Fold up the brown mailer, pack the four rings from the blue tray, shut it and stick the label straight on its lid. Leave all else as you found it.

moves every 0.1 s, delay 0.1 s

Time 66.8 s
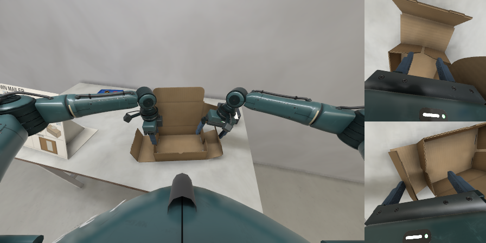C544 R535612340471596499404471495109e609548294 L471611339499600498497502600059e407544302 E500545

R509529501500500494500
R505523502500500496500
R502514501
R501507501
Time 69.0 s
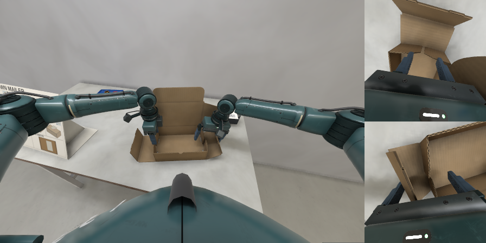C544 R532616340477597499403477495109e604551297 L471611339499600498497502600059e407544302 E500545

R477477500499500514500
R478483500499500514500
R481488500499500514500
R487493501500500514500
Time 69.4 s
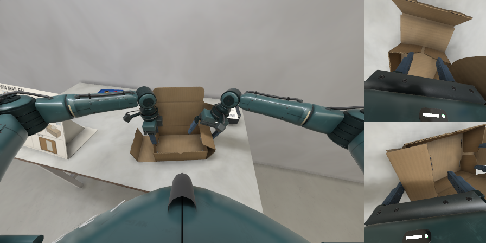C544 R522607339456590498410456496109e606550296 L471611339499600498497502600059e407544302 E500545

R493496501500500513489
R500499502499500510500
R504501501499500507480
R507503502
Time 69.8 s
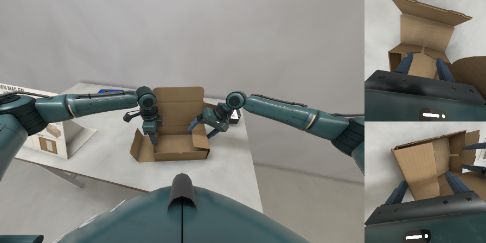C544 R521605339444583497417444496094e608553293 L471611339499600498497502600059e407544302 E500545

R506505501500500501481
R505507502501500497500
R504508502502500492486
R502509502504501486500
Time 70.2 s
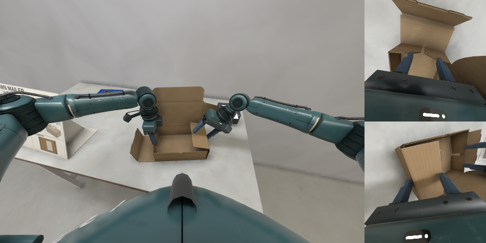C544 R524607339445584498416445495067e610554291 L471611339499600498497502600059e407544302 E500545

R500509502506501481493
R500509503508502477500
R501509504509502475494e476484521
R502510505511503477500e476486519
